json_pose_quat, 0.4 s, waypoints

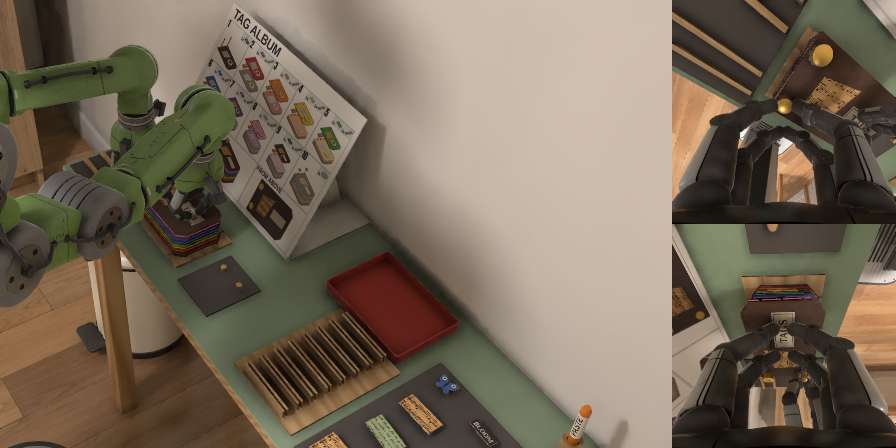R 494 127 81, -2 26 -97, -100 -7 0, 7, tips 19 -12 147, 18 11 146, -18 12 147, -18 -12 147. L 443 210 76, 0 0 -100, 60 -80 0, 12, tips 19 15 146, 18 -14 146, -18 -6 146, -18 5 146. Base. Camera -11 -1001 1239, 43 58 -70, 84 -53 8
{"right": {"position": [0.494, 0.127, 0.081], "rotation": [0.088, -0.726, 0.676, 0.094], "gripper": 0.007, "thumb": [0.019, -0.012, 0.147], "index": [0.018, 0.011, 0.146], "middle": [-0.018, 0.012, 0.147], "ring": [-0.018, -0.012, 0.147]}, "left": {"position": [0.443, 0.210, 0.076], "rotation": [0.000, -0.949, -0.316, 0.001], "gripper": 0.012, "thumb": [0.019, 0.015, 0.146], "index": [0.018, -0.014, 0.146], "middle": [-0.018, -0.006, 0.146], "ring": [-0.018, 0.005, 0.146]}, "base": [0.000, 0.000, 0.000]}

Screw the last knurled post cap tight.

{"right": {"position": [0.493, 0.126, 0.075], "rotation": [0.088, -0.726, 0.675, 0.093], "gripper": 0.012, "thumb": [0.019, -0.011, 0.147], "index": [0.018, 0.017, 0.149]}, "left": {"position": [0.440, 0.223, 0.076], "rotation": [0.002, -0.997, 0.073, -0.002], "gripper": 0.000, "thumb": [0.019, 0.003, 0.141], "index": [0.018, 0.004, 0.138], "middle": [-0.018, 0.014, 0.136], "ring": [-0.018, -0.015, 0.136]}, "base": [-0.001, 0.000, 0.000]}
